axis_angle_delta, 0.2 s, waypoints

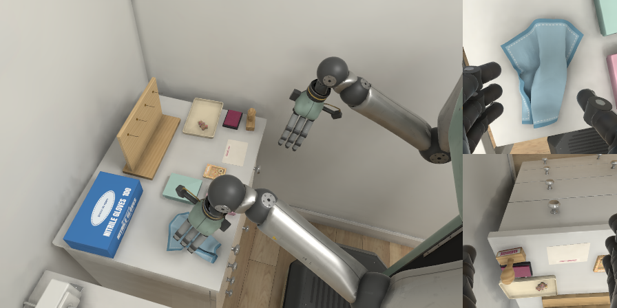R 419 -260 927, 25 0 -97, 0 100 0, 126, tips 0 -75 145, 23 74 147, 0 74 147, -23 74 147. L 601 125 889, 31 -1 -95, -33 -94 -10, 75, tips 0 47 145, 23 -46 147, 0 -45 147, -23 -45 147. Camera 452 456 1714, 12 -57 -81, -97 -26 4

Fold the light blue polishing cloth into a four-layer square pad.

right position: 0.0 0.0 0.0
left position: 3.5 -0.9 -2.1; rotation: -0.17 0.95 0.26 1.9; gripper: 7.1; thumb: 0.0 -0.4 0.0; index: 0.0 0.2 0.0; middle: 0.0 0.2 0.0; ring: 0.0 0.1 0.0
